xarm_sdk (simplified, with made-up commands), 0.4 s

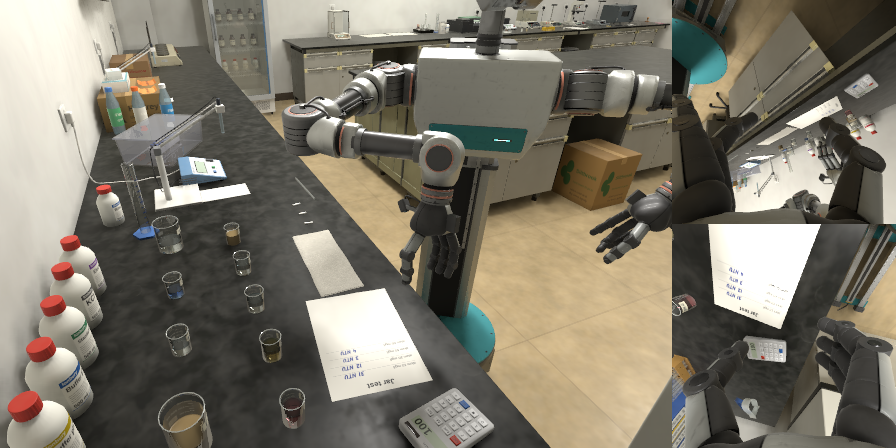R 614 -105 192, 23 -3 -97, -74 64 -19, 80, tips 0 -52 145, 23 46 147, 0 46 147, -23 46 147. L 455 275 190, 16 -56 -81, 93 -19 32, 72, tips 0 52 145, 23 -100 131, 0 -38 147, -23 -100 131. Base. Camera 1310 -126 706, -84 -20 -51, -22 97 -1
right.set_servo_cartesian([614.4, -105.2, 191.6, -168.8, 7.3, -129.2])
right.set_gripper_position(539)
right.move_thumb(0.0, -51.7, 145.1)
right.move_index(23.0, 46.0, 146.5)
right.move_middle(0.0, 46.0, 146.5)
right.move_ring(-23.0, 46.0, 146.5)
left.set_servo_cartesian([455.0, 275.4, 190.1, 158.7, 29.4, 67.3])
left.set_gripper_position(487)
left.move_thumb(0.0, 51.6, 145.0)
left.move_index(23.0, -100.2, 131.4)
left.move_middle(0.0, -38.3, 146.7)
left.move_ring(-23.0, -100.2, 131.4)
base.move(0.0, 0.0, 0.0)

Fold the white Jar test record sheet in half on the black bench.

right.set_servo_cartesian([590.8, -156.3, 179.1, -163.3, 6.6, -107.1])
right.set_gripper_position(476)
right.move_thumb(0.0, -40.7, 144.7)
right.move_index(23.0, 40.1, 146.5)
right.move_middle(0.0, 40.1, 146.5)
right.move_ring(-23.0, 40.2, 146.5)
left.set_servo_cartesian([476.2, 190.8, 181.8, 180.7, 52.5, 104.5])
left.set_gripper_position(293)
left.move_thumb(0.0, 38.0, 145.2)
left.move_index(23.0, -102.5, 129.2)
left.move_middle(0.0, -22.9, 146.7)
left.move_ring(-23.0, -102.5, 129.2)
base.move(-0.1, -0.1, 0.0)
